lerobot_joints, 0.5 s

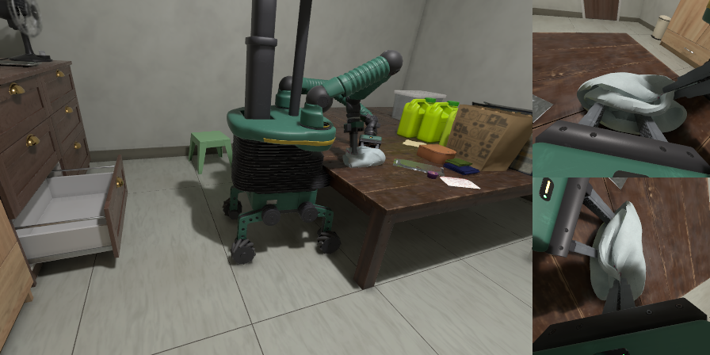R joints 10 57 60 118 -69 72 89, 362 -56 514, 2 -36 -93, 5 -93 36, 3. L joints 26 89 59 80 -20 55 -103, 451 -68 468, -38 -70 -61, -88 48 0, 60. Torso joints 289. Base. Camera -423 -1230 952, 24 87 -42, 97 -24 7
{"right_j1.pos": 10.0, "right_j2.pos": 57.2, "right_j3.pos": 60.3, "right_j4.pos": 118.4, "right_j5.pos": -69.4, "right_j6.pos": 72.3, "right_j7.pos": 89.4, "right_grip.pos": 2, "left_j1.pos": 25.6, "left_j2.pos": 88.6, "left_j3.pos": 59.4, "left_j4.pos": 79.8, "left_j5.pos": -19.7, "left_j6.pos": 54.9, "left_j7.pos": -103.3, "left_grip.pos": 54, "t1.pos": 289.3, "forward.pos": 0.0, "left.pos": 0.0, "turn_left.pos": 0.0}

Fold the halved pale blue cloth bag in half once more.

{"right_j1.pos": -10.6, "right_j2.pos": 68.6, "right_j3.pos": 49.8, "right_j4.pos": 101.7, "right_j5.pos": -69.3, "right_j6.pos": 86.2, "right_j7.pos": 93.1, "right_grip.pos": 0, "left_j1.pos": 25.4, "left_j2.pos": 88.4, "left_j3.pos": 59.2, "left_j4.pos": 79.8, "left_j5.pos": -19.8, "left_j6.pos": 54.8, "left_j7.pos": -103.0, "left_grip.pos": 54, "t1.pos": 288.1, "forward.pos": 0.0, "left.pos": 0.2, "turn_left.pos": 0.0}
